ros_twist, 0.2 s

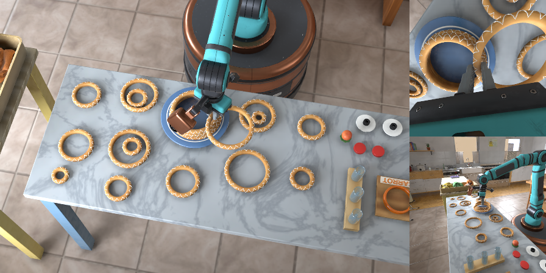R 712 66 95, 0 0 -100, 32 95 0, 16. Camera 1485 315 1620, -41 -15 -90, -33 95 -1

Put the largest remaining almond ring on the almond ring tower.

twist: {linear: {x: -0.046, y: -0.213, z: 0.001}, angular: {x: 0.00, y: -0.03, z: 0.13}}
gripper: {position: 0.010}
